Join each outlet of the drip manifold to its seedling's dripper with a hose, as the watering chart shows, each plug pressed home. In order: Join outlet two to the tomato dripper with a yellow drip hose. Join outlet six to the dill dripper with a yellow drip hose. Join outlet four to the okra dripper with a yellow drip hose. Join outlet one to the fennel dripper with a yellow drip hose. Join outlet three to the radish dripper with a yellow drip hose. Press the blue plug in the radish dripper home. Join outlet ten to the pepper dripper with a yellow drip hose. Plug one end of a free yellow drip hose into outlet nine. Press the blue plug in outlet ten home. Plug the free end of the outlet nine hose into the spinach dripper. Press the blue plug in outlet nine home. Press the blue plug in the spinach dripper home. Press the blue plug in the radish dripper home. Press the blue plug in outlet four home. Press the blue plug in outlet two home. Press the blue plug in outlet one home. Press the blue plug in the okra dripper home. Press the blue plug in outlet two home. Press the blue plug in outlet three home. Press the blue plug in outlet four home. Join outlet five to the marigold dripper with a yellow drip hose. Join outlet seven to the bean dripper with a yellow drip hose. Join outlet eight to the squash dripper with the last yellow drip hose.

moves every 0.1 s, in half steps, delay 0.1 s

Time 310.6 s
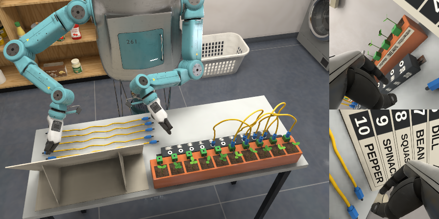C546 R379728413444582485522498403012t515527625i515566626m507543574e347667490 L497727434541591495459523588013t515473624i515434625m507457574e526698501

R502508500 L455516490524520485500e472468460
R502512498 L455516490522520486500e471468465
R503512493 L459516489520518488500e472468469
R503512493500502500500 L466514492517514491500e472470473
R501512496 L470510493513512492500e477472476
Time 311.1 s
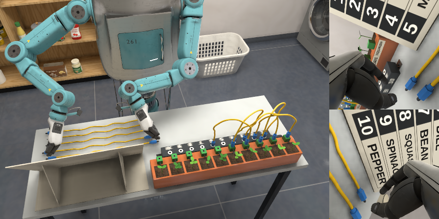C546 R380731412444582486522498402012t515527625i515566626m507543574e348669489 L486731432553584505477508597013t515473624i515434625m507457574e518690492

R499512496 L475508495511510494500e480476479
R501512496 L481506495509508496500e483480487
R502508498 L489504496506506497500e488488492
hold
hold
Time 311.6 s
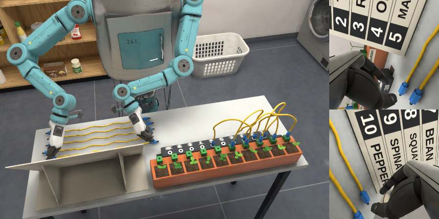C546 R380733412444582486521498402012t515527625i515566626m507543574e349670489 L482732431557582507483504598013t515473624i515434625m507457574e514685488

hold
R500502500 L500502500
R500512500 L500514500502500500500e497496496
R502524500500502498500 L502526498e495492495
R502526500 L503528495e493496497
R502524500 L499526496
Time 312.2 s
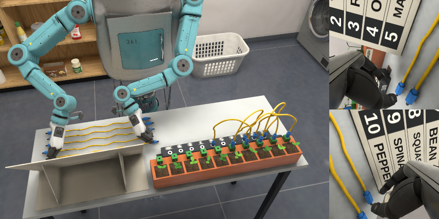C546 R380737412445582486521497402012t515527625i515566626m507543574e351672489 L483736431557582508483503598013t515473624i515434625m507457574e513685488

R500522500 L498524500
R500518500 L498520500
R500514502 L500516500
R500510502 L500510500
R500506500
